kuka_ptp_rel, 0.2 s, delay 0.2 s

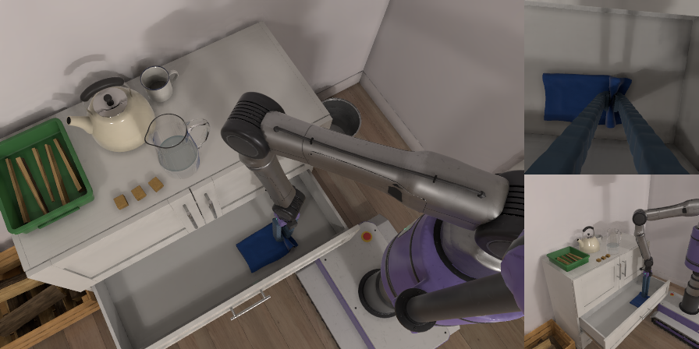R joints -34 96 106 1 -22 35, 399 244 340, 0 -1 -100, -4 -100 1, 8. Torso joints 255. Camera 94 528 2021, 32 -19 -93, -50 -87 1

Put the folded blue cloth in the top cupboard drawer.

PTP_REL {A1 0.66, A2 0.04, A3 0.31, A4 -0.11, A5 -0.33, A6 -0.56}
GRIP(23.4)
